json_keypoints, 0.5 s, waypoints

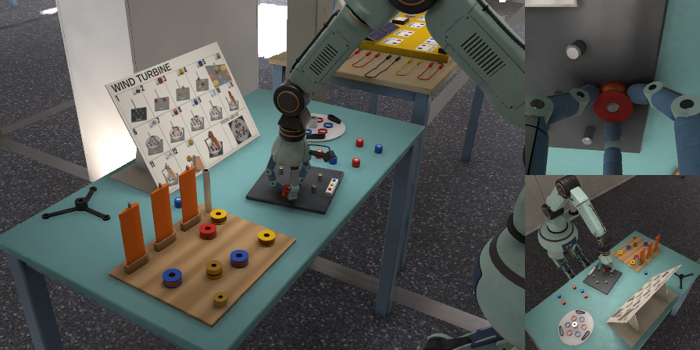R 500 -17 32, 6 -7 -100, 35 94 -4, 31, tips 0 -23 147, 22 12 146, -19 12 146. Base. Camera -2 970 713, 44 -75 -50, -86 -50 0
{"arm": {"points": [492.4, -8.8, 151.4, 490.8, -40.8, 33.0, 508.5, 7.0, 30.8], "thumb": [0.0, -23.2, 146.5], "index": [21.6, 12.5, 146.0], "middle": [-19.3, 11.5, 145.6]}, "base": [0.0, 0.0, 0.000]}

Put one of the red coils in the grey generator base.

{"arm": {"points": [492.3, -8.8, 151.2, 489.8, -43.8, 32.9, 509.8, 10.1, 30.5], "thumb": [0.0, -26.9, 146.5], "index": [25.1, 14.8, 146.1], "middle": [-22.7, 13.8, 145.7]}}
